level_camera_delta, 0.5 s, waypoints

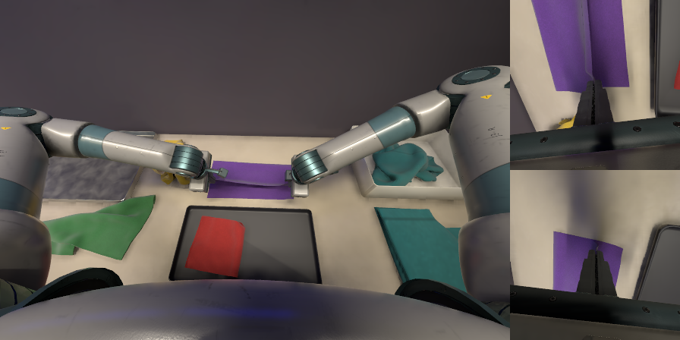R 144 619 358, 2 94 35, -6 35 -94, 2. L -171 620 377, 2 94 35, -6 35 -94, 2. Base. Camera 678, 0 83 57, 100 0 0

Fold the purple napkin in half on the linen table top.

R496523485503497500499 L496523477503497500498 B500500500
